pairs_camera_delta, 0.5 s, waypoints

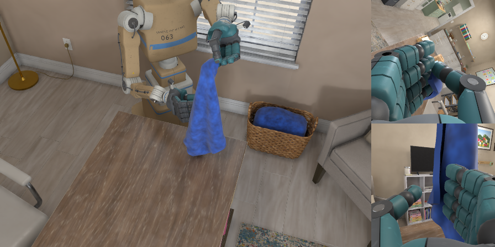R 58 -77 1627, 74 27 -62, -64 55 -53, 41, tips 0 -35 180, 43 32 183, 14 32 183, -14 32 183, -43 32 183. L 129 -242 1341, -14 84 -53, -52 -52 -68, 0, tips 0 11 180, 43 -8 184, 14 -8 184, -14 -8 184, -43 -8 184. Camera 2145, 0 -68 -73

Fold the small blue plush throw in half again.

R: position x=+2 y=+1 z=-2 rotation rx=-0.2 ry=-0.1 rz=+0.3 grip=-18 thumb thumb_x=+0 thumb_y=+9 thumb_z=+0 index index_x=+0 index_y=-10 index_z=+0 middle middle_x=+0 middle_y=-10 middle_z=+0 ring ring_x=+0 ring_y=-10 ring_z=+0 little little_x=+0 little_y=-10 little_z=+0 | L: position x=+0 y=+0 z=+0 thumb thumb_x=+0 thumb_y=-25 thumb_z=-13 index index_x=+0 index_y=+10 index_z=-4 middle middle_x=+0 middle_y=+10 middle_z=-4 ring ring_x=+0 ring_y=+11 ring_z=-5 little little_x=+0 little_y=+10 little_z=-4
